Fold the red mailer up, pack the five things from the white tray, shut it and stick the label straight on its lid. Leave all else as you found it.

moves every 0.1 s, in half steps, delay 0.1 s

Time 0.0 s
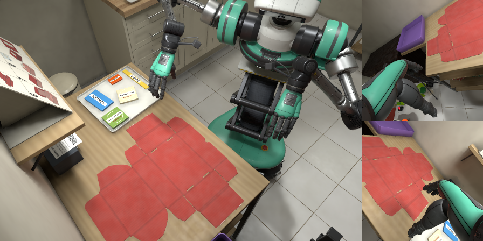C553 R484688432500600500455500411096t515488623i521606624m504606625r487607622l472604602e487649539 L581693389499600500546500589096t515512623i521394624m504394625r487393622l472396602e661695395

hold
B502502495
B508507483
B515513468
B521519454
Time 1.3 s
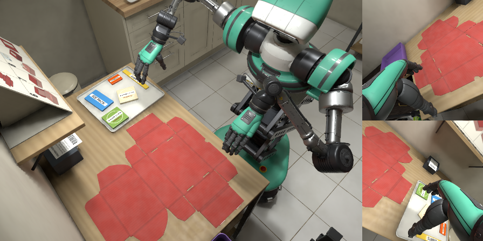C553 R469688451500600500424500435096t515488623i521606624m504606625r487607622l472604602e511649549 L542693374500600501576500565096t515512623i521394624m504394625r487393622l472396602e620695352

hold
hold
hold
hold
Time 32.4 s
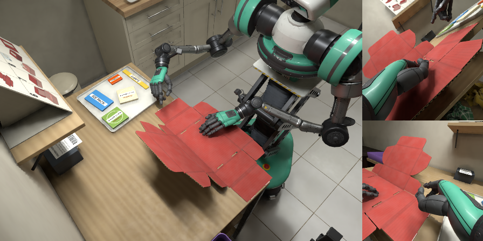C553 R482721448531579447449467421000t537579593i524614621m504558617r487558619l472561610e545719534 L530744419450585482579553529010t548415579i521391623m505388625r487392621l471397603e650723396

Rt500504493i500505497m500490493r501489494l504490497 Lm500510502
Rt503501498i500505497m501491493r501489494l503490497
R496502498t504500498i501505497m501491492r502490493l504491496 Li501506502
Rt504500498i501505497m500492492r502490493l506491496
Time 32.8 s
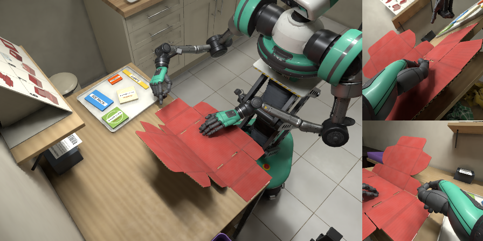C553 R482721448531579447449467421000t537583586i524615620m505547609r489545612l475550607e545719534 L530744419450585482579553529010t549415579i521391623m504388625r487392621l471397603e650723396

Rt504500498i501505497m500492492r501491492l506492495
R498502499t503500498i500505497m500493492r500491492l507492495
Rt503501499i500505497m500494491r501492492l507492495
Rt503501499i500505497m500494491r501493491l507492494 L501516498m501509503
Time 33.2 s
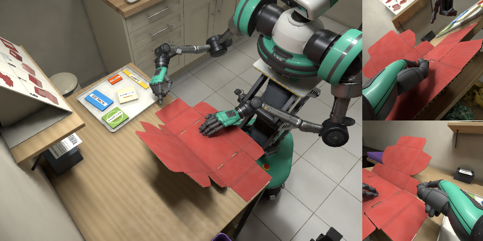C553 R482721447531579447449467421000t542583584i524617619m505537596r490532601l474541603e545719534 L530744419450585482579553529010t549415579i521391623m504388625r487392621l471397603e650723396

R515508506500498504500t503501499i501505497m500495491r501493491l507493494 L500496496504504484500i500503501m500504501l500499500
R540520519499494511500t503500499i501505497m500495491r501494491l507493494 L502466492509508471500i500499500m500501500e466482463
R554526527498492512500t495498503i500505497m500496491r501495491l506495494 L503440490512512466500t501501500m500499499r500499500e451476453
R560526528498490512500t491499504i500505497m500497492r501497493l505496495 L502424492512514466500t505506505i500497499m500499499r500499500e443474458
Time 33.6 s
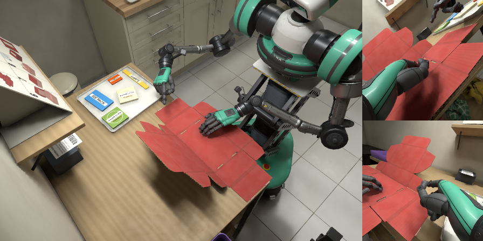C553 R487724450528580448453464419000t545584583i525620617m505531586r491525591l480533596e549721536 L530739418460591487587542527009t549415580i521391623m504390625r487393621l471397602e647722392

R562528529497490514500t491499504i500505497m500499494r500499494l504498496 L503440486506522472500t509530526i500501500m500502500r500501500l501499500
R562528529497492514500t491500502i501505496m500501495r500500495l504499497 L499466472501532482500t493556540i500503501m500504500
R562528529497492514500t493500501i501505496m500501496r500500496l504500497 L498486462500536488500t476567537
R560526528497490514500i501505496m500502496r500500496l504500497 L496490457500536491500t468551520i500502501m500502500
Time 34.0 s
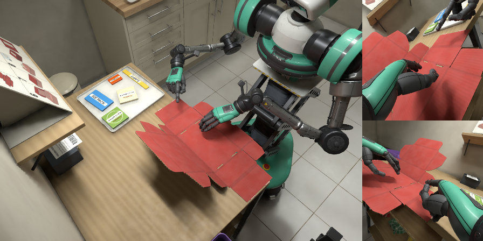C553 R502731457522582447463457418000t532583587i525625614m505530577r492524582l482529591e569722543 L531729413476597496597524507059t546467620i521392623m505392625r487393621l471397603e639713379

R560526528498490512500m500502496r500500496l504500497 L496490457499536490500t473532506
R562526529498490512500m500502497r500501496l504500497 L495490459499536490500t484517500i500502501
R562526529497490514500i500505496m500502497r500501496l504500497 L495490459500536491500t491510499i500503501
R560526528499490515500m500502497r499501496l504500497 L498490458500536491500i500504501
